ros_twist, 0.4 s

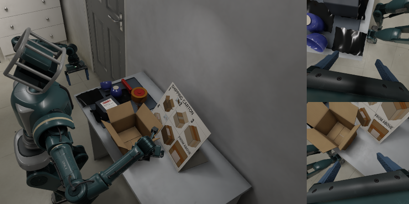R 412 -411 259, 25 39 -88, 84 -54 0, 110. L 264 348 143, 3 -26 -97, -99 -11 0, 110. Base. Camera 65 -1091 1327, 33 64 -70, 91 -41 5

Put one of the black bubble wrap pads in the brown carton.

right_twist: {linear: {x: 0.000, y: 0.000, z: 0.000}, angular: {x: 0.00, y: 0.00, z: 0.00}}
right_gripper: {position: 0.110}
left_twist: {linear: {x: 0.104, y: -0.036, z: -0.099}, angular: {x: 0.02, y: -0.15, z: 0.04}}
left_gripper: {position: 0.070}
cmd_vel: {linear: {x: 0.000, y: 0.000}, angular: {z: 0.000}}
